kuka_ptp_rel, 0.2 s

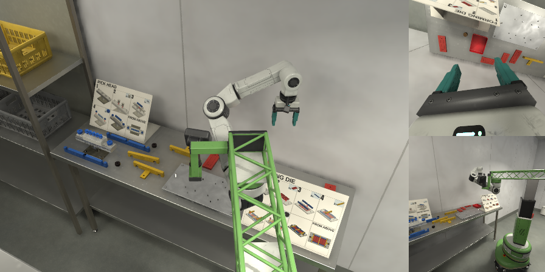R joints -24 114 61 95 -119 -114 -81, 646 -188 478, 0 0 -100, 4 100 0, 78. Torso joints 462. Base. Camera -596 148 1475, 76 1 -65, 0 -100 -1

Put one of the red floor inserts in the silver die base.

PTP_REL {A1 -3.25, A2 -1.44, A3 3.57, A4 1.99, A5 1.82, A6 3.59, A7 5.50}
GRIP(70.0)
